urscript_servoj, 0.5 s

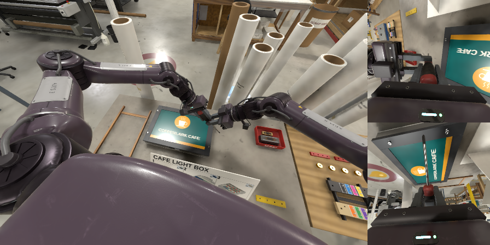R joints 74 35 -90 92 -46 15 53, 488 42 1106, -6 71 -71, -100 -8 0, 27. L joints 86 52 -102 105 -41 16 151, 486 63 1123, 5 -65 -75, -6 75 -66, 30. Torso joints 929. Base. Head 23 57. Camera 122 28 1626, 49 21 -84, 39 -92 0
servoj([1.2986, 0.6054, -1.5668, 1.6099, -0.8093, 0.2676, 0.9205]) # right
rq_move(193) # right
servoj([1.5064, 0.9051, -1.7752, 1.8327, -0.7211, 0.2748, 2.6274]) # left
rq_move(184) # left
set_torso([0.929])
set_base([0.000, 0.000, 0.0000])
set_head([0.3990, 0.9993])

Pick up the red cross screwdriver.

servoj([1.2988, 0.6052, -1.5664, 1.6103, -0.8107, 0.2677, 0.9226]) # right
rq_move(147) # right
servoj([1.5064, 0.9042, -1.7745, 1.8303, -0.7220, 0.2772, 2.6274]) # left
rq_move(254) # left
set_base([0.000, 0.000, -0.0005])
